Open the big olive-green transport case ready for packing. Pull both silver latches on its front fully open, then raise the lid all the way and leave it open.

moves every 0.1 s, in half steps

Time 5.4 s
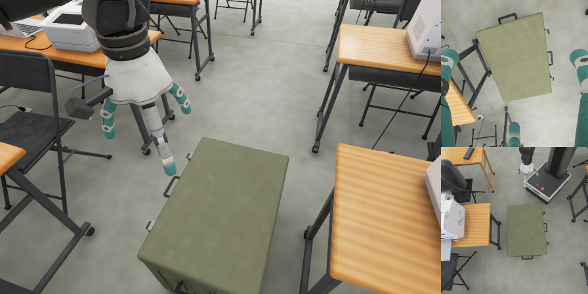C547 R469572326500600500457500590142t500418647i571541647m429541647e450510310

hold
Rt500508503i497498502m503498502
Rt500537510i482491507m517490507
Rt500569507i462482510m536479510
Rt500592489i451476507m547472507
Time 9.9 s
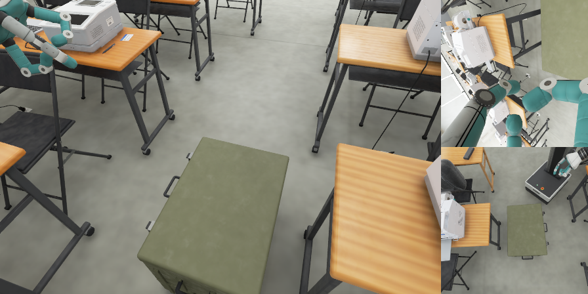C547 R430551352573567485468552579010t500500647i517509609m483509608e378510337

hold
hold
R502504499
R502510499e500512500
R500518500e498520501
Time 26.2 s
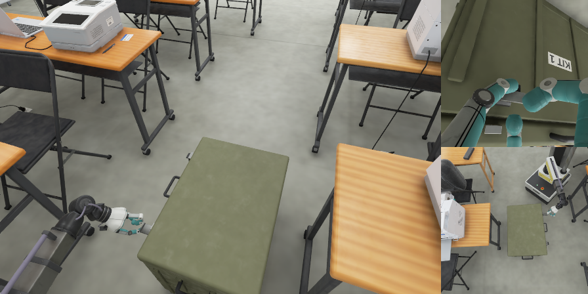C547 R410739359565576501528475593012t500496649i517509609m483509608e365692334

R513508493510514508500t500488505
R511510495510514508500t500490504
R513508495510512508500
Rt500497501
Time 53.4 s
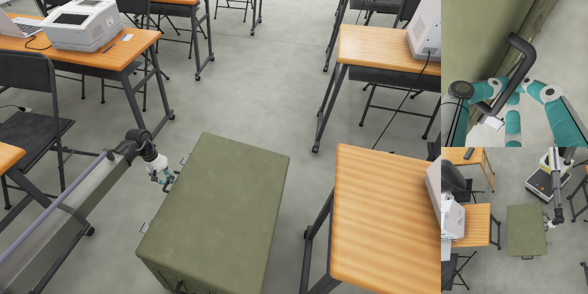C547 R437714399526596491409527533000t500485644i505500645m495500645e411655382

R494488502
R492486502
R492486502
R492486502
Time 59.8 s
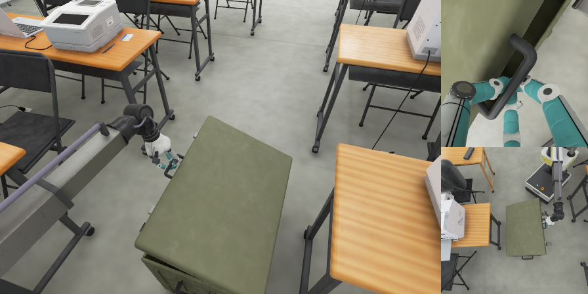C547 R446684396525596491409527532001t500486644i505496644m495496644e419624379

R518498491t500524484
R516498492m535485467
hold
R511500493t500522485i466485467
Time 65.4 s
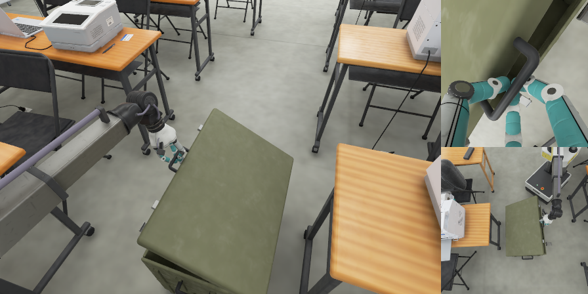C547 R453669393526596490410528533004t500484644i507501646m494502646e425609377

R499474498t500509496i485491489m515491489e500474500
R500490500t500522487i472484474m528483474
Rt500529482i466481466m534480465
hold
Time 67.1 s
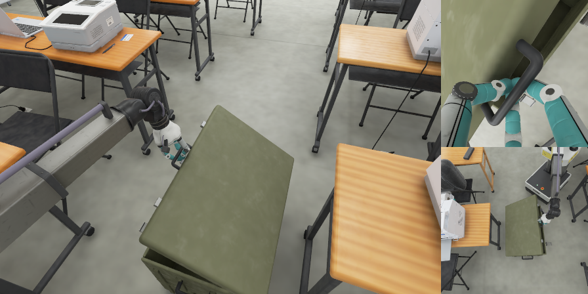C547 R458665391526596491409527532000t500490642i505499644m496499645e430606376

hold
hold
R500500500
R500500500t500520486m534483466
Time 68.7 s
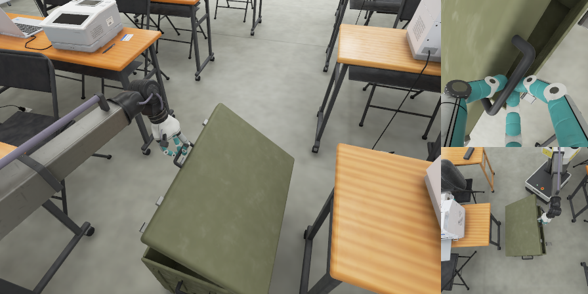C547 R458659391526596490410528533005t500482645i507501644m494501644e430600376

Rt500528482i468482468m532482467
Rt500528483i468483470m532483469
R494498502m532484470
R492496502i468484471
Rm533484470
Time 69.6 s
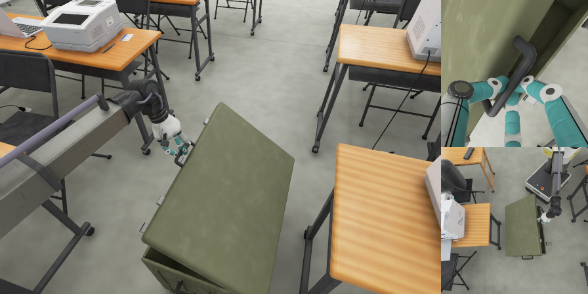C547 R460658391530595489411532532001t500485644i505499644m496499644e429599376

R513484495495500481500
R513480495492500477500t500526484i466484468
R517476494491500473500
R519466493491500471500
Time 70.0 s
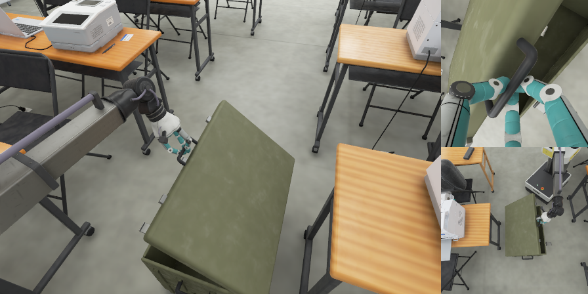C547 R464654389543589485416546530000t500487644i505499644m496499644e426599377

R523462492491500471500
R525460493491500471500m535484467
R529460491491500471500
R534458489490500470500
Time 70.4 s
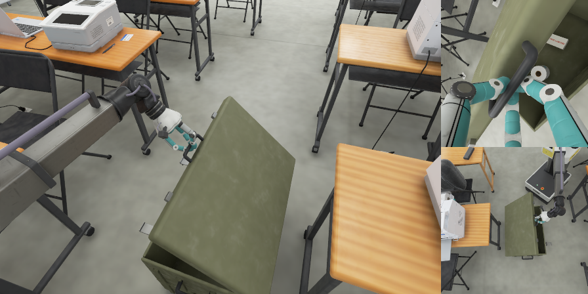C547 R471647387559578479426562527000t500487644i505499644m496499645e423599378

R540454486490500470500
R545452484490500470500
R549450483488500470500
R551450481489500472500
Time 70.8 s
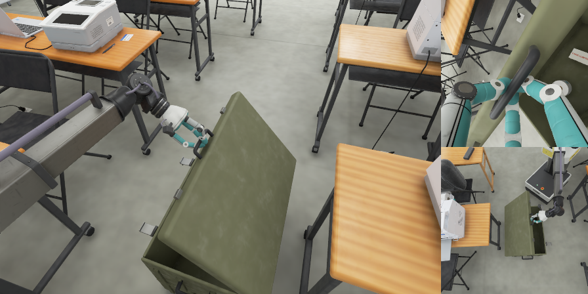C547 R482638383572564474440577522000t500488644i505499644m496499645e425599377

R555450480491498473500
R557452479491498473500
R559454481492500475500t500522485
R560456483492500477500
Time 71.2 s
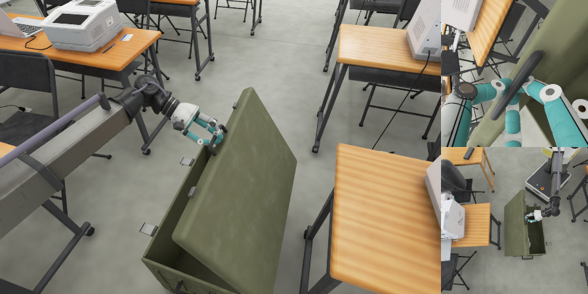C547 R495630378581550471453587517000t500489643i505500645m496499645e432599375

R561458482493500479500
R561460482493498481500
R561462482495498483500
R558466483496498485500
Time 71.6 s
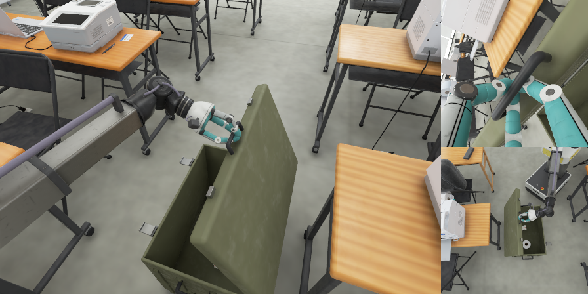C547 R507624374586540469462592514000t500490643i505500645m496500645e441599372

R554470484495500487500i465483467
R542476487496500491500
R525482492
Re505504497
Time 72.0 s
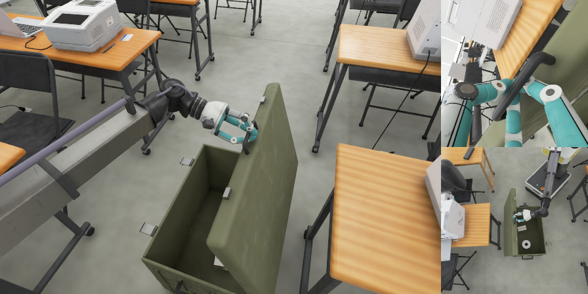C547 R518619371589533468469594512000t500490643i505501645m496501645e449598370

Rm535482465e498506501
Re496508501
Re496508501
Re497508503
R496494501e496510501
R504492499499498496500e506510498
R515490494e515510494
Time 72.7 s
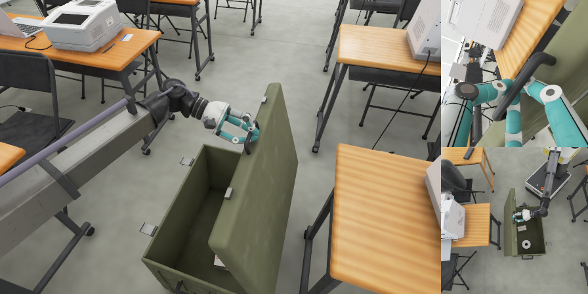C547 R519619370589532468470595511000t500491643i505501645m496501645e449599369

R528488489499500496500i465482466e525506492
R537486484498500494500e534506489
R546484480497500495500e542508485
R554486478497500495500e549506483
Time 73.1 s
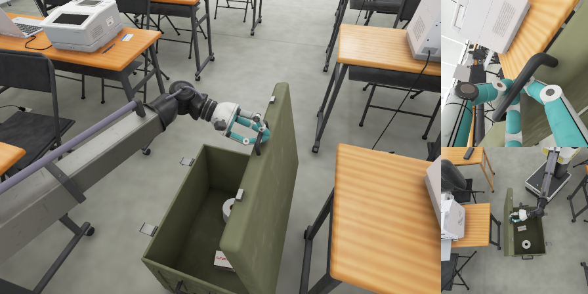C547 R527617367590529468473596510000t500491643i505501645m496500645e456599367

R561488474499500496500e555506482
R563490473499500496500e559506479
R563492473e559504481
R565496473499500498500e561504480
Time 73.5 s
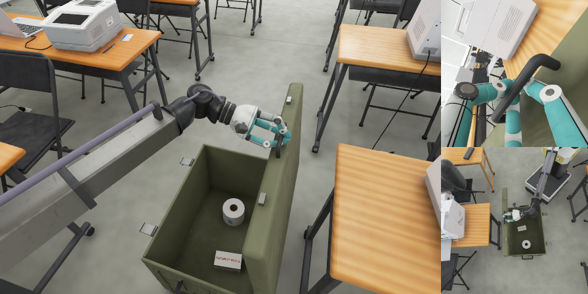C547 R540615362591526468475597509000t500491643i505500645m495500645e467599364

R562498476
R558500477
R551500481
R547502482501500502500
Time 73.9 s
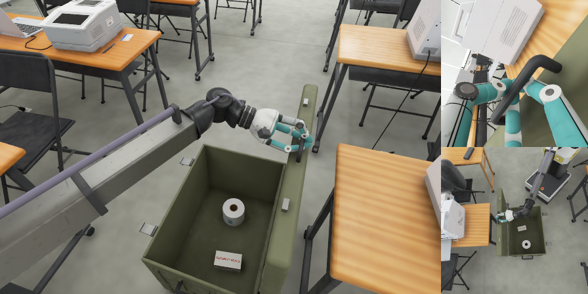C547 R551615358591525468476597509000t500491643i505500645m495500645e479599360

R537502484
R528502489
R515500494
hold
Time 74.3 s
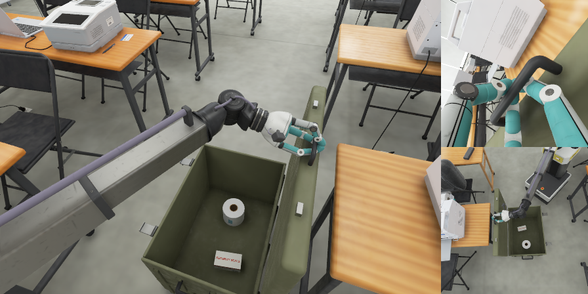C547 R558615356591526468475596509000t500490643i505500645m495499645e485599358

R499498498
hold
hold
R503500497
R507500496
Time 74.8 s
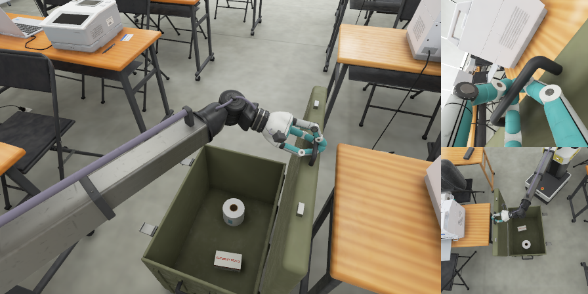C547 R559615355591526468475596509000t500490643i505500645m495499645e485599358

R511500495
R511500495
R512500497
R510500497502500501500
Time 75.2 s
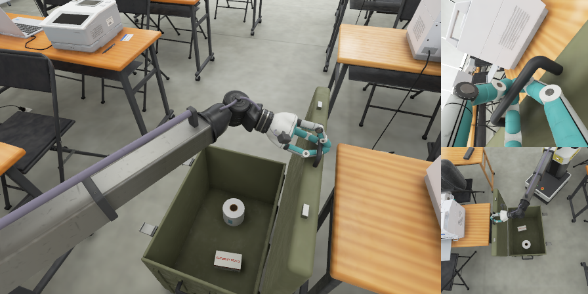C547 R562615354591527468475596509000t500491643i505500645m495500645e487599357

R509500496
R511500495
R512500497
R512500497
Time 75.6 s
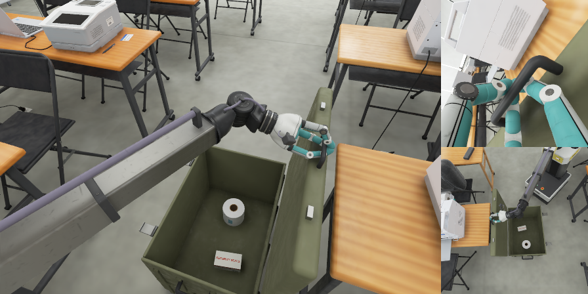C547 R564616354591527468475596510000t500491643i505500645m496500645e489599357

R509500496
R511500495501500502500
R511500495
R511500495
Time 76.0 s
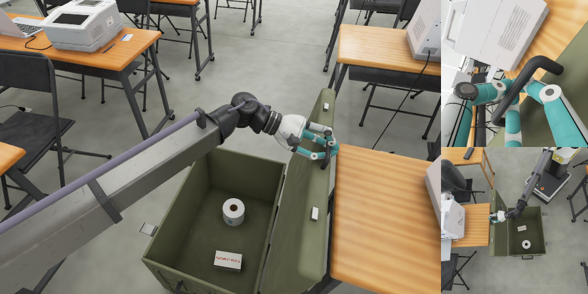C547 R566616353591528468474596510000t500491643i505500645m495500645e492599356

R509500496
R509502496501500502500
R510502497
R510502497501500502500
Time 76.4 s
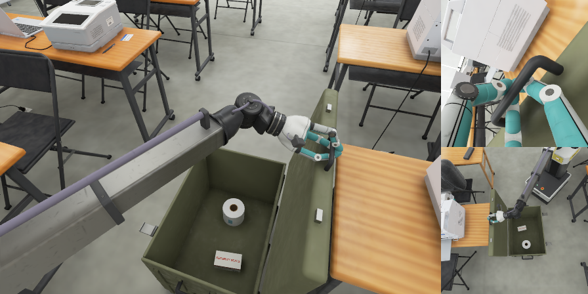C547 R569617352590529468473596510000t500491643i505500645m496500645e494599355

R510502497
R512502497501500502500
R512502497
R512502497501500502500
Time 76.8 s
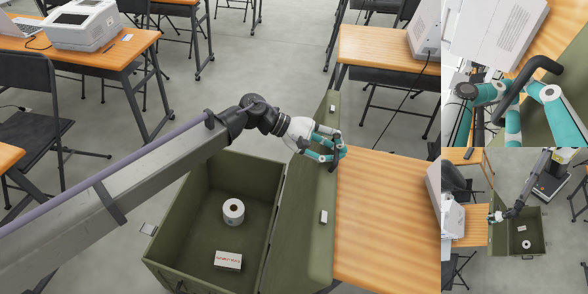C547 R571617351590529468472596510000t500490643i505500645m496500645e496599355

R510502497
R512502497501500502500
R512502497
R512504497501500502500
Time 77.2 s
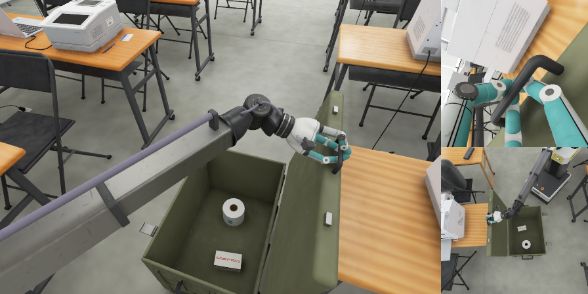C547 R573618350590530468471595511000t500490643i505500645m496500645e499599354

R510502497
R510502497501500502500
R496498501500500500500
hold
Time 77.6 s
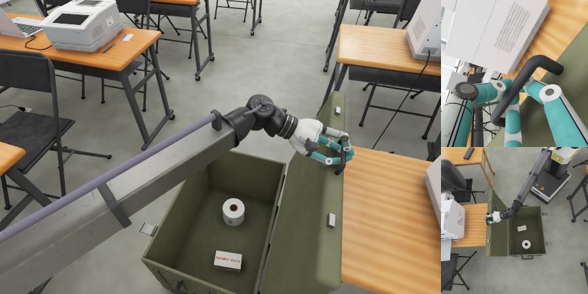C547 R574618350590531468471595511000t500490643i505500645m496499645e500599354

hold
hold
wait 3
R504500499
R507500496
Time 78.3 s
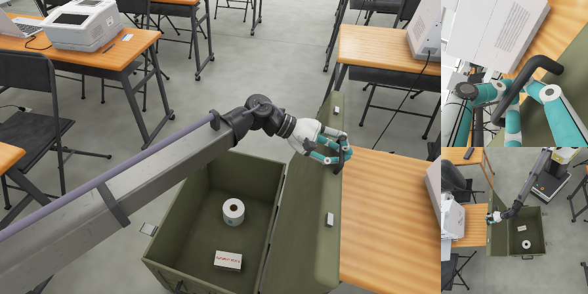C547 R574618350590531468471595511000t500490643i505500645m496499645e500599354

R511500495
R509500496
R509500496501500502500
R509502496
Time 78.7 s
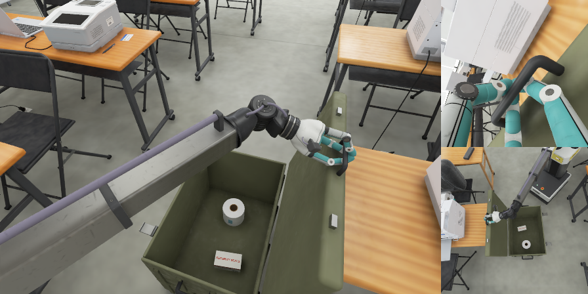C547 R576618349589531468471595511000t500491643i505500645m496500645e502599353

R510502497501500502500
R510502497501500502500
R509502496501500502500
R509502496501500504500
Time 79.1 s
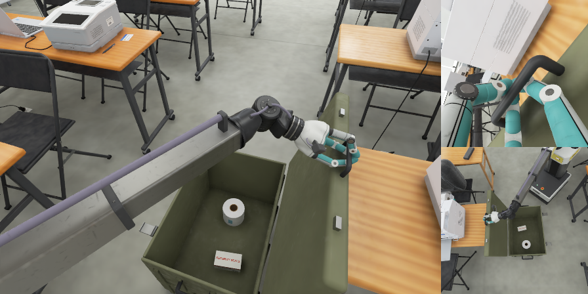C547 R578619349589532468470595511000t500491643i505500645m496500645e504599353

R511502495
R511502495
R511502495
R509502496501500502500
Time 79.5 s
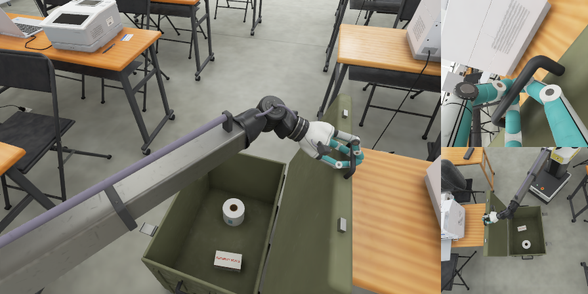C547 R581620348589534468468594512000t500491643i505500645m496500645e507599352

R511504495
R511502495
R511504495
R509504496501500502500
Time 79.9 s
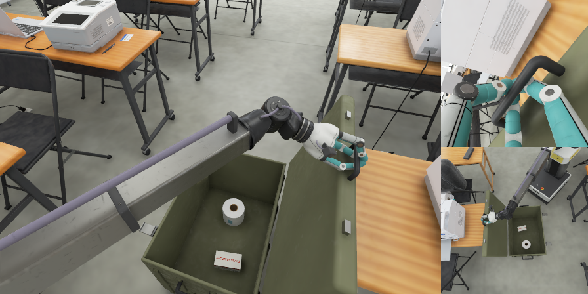C547 R583620347588535468467594512000t500491643i505500645m496500645e509599351

R509504496
R509502496
R511504495501500502500
R511506495
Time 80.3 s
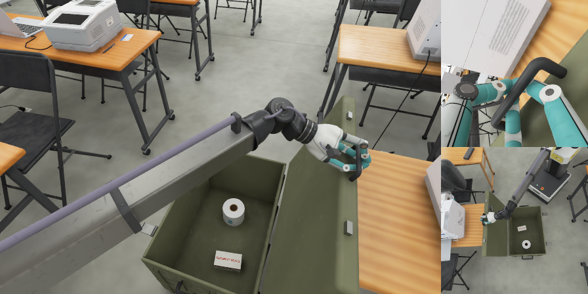C547 R585621346588537468466593512000t500491643i505500645m496500645e511599350

R508504498
hold
R500500500
Rt500493504i500503502m500503502
R500500500t500496504i499503502m501503502
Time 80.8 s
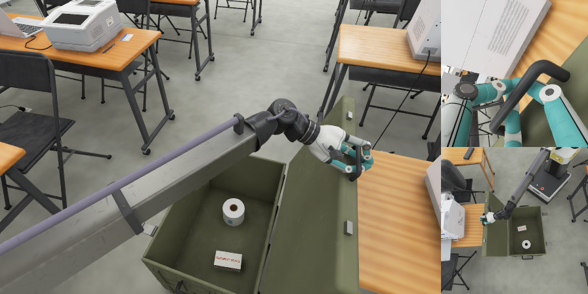C547 R586622346587537468465593512000t500490643i505500645m495500646e512599350

Rt500498503m501502501
Ri505505499m495505499
R498498499t500498500i507506499m492506499
R496496499499500498500t500494500i510508499m490508499
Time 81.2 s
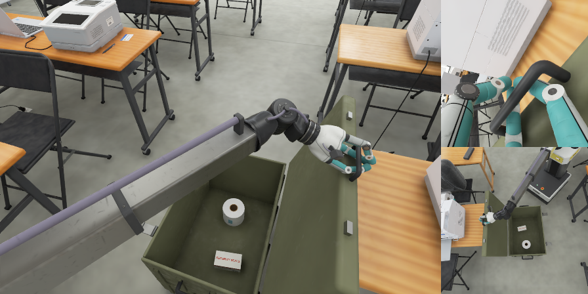C547 R586621345588537468466593512005t500487646i509503646m491503646e512599350

R492496502t500490500i514511500m487510500
R491496504499500496500t500491500i515512500m486512500
R489496505i515513500m487512500
R489496505499500496500i516514502m488513500
